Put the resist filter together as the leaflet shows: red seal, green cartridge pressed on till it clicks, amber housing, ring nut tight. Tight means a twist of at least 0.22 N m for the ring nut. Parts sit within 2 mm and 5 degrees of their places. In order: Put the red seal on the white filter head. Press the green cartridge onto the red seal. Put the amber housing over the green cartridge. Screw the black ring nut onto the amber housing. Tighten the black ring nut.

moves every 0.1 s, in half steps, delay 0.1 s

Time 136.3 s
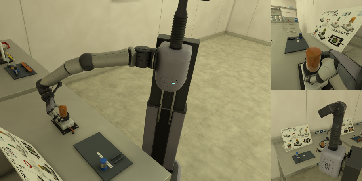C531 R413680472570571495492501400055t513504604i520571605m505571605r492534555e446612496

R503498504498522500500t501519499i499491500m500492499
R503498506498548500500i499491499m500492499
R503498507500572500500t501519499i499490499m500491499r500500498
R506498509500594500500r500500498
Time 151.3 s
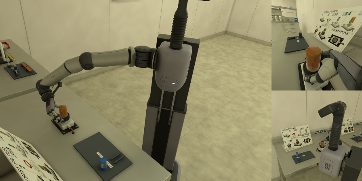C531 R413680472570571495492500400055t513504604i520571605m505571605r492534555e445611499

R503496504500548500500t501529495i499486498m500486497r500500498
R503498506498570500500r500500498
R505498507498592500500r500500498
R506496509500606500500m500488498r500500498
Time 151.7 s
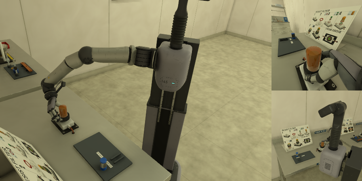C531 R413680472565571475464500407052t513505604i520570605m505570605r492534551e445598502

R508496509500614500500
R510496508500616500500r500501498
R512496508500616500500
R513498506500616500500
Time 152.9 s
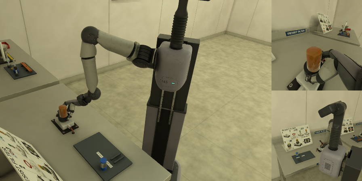C531 R414680475454571446424500565052t511505604i520570605m505570605r491536547e451579497

R510500490500616500500
R510498488500616498500
R508498488500618498500
R506500487500616498500i498486498m499487497
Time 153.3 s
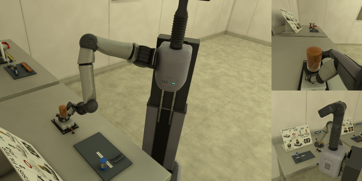C531 R416680475431571487481500598052t512506604i520570605m505571605r491536547e450587491

R506500487500608498500
R504498487498598498500
R504498489498578500500
R502498491498560500500
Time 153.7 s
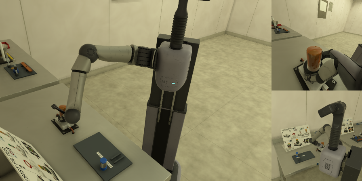C531 R417681474437571531544499590052t514506604i520570605m505571605r491537547e451596483

R503496493498542500500
R503496495498532500500
R503496495498524500500
R503496495498522502500
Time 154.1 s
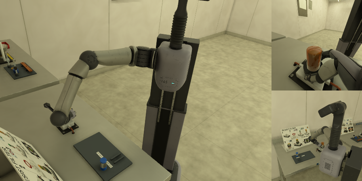C531 R417681474450572548569499573052t514506604i520570605m505571605r491537547e451602480

R503496495500518502500
R503496495500514502500
R504496497
R504496497498504502500t501528495m500487497
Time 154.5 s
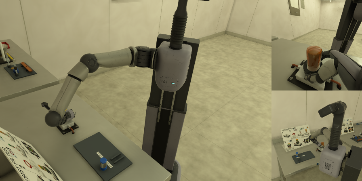C531 R417681473455571554577499564052t515506604i520570605m505571605r491537547e452605478

hold
hold
Rt501522498i499489499m500490498
Rt500507500i500496500m500497500
R506496499500490500500t500499500i500501500m500501500
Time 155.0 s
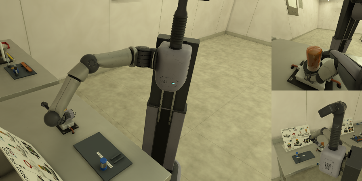C531 R417681473456571555578500563052t514506604i520570605m505571605r491537547e452606478

R506496499500476500500t500498500i500502500m500502500
R507496503500450500500t500497500i499503500m500503500
R505498507500426502500t500497500i499504500m500504500
R504498511500404502500t499494500i499508500m500508500r500499504
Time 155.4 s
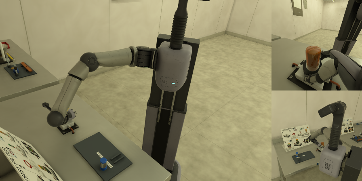C531 R417680473448571547566500575059t514502604i520574605m505574605r491537547e451600480

R505498513500394500500t499496500i500506500m500505500r500497505
R507498513500394498500t499499500i500503500r500498506
R506498511500402498500t499505500i500496500m500495500r500499506
R507500507500424498500i500495500r500500504
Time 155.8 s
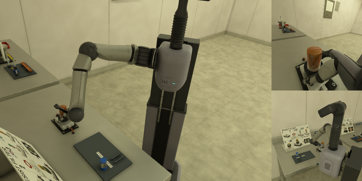C531 R416680475430571509512500599069t513498604i520580605m505579605r492534553e450590488

R505498503500448500500t499505500i500495500m500495500
R504498501500470500500t500505500i500495500m500495500
Rt500505500i500495500m500495500
Rt500505500i501500500m501500500
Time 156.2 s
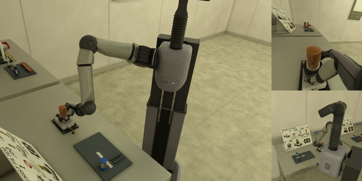C531 R416680475431572487482500598057t513505604i520574605m505573605r492534556e450587491

R502498500i500498500m500498499
Rt500514499i499493500m500493499r500500498
R500498500t501524497i499487499m500487498
R502498500500508500500t502526496i499486499m500486498r500500497
R502498498500520500500t502527496i499485499m500485498
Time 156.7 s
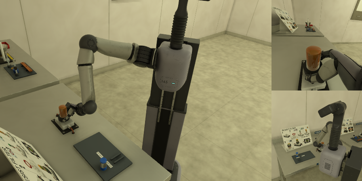C531 R416680475431572487481500598053t512507604i520572605m505572605r492534553e450587491

R501498496500538500500m500486497r500500498
R501498494500558502500t502528495r500500498
R500498492500576502500t503528495r500500498
R500498490500590500500
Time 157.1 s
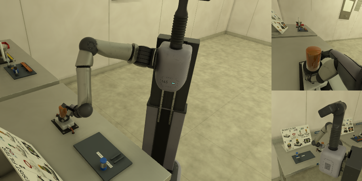C531 R417680475430571507510500599052t512507604i520571605m505571605r492534551e450591487

R500500490500590500500r500500498
R498500490500582500500
R498498492500566500500
R499498494500552500500r500501498
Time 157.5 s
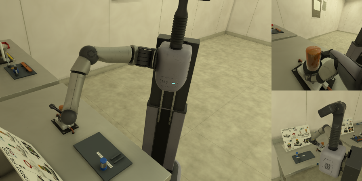C531 R417680474440571536552500586052t512507604i520572605m505571605r492534549e451597482

R500498498500538500500
R500498498500530500500
R502498500500526500500
R502500500500522500500t506528495m499486497r500501499
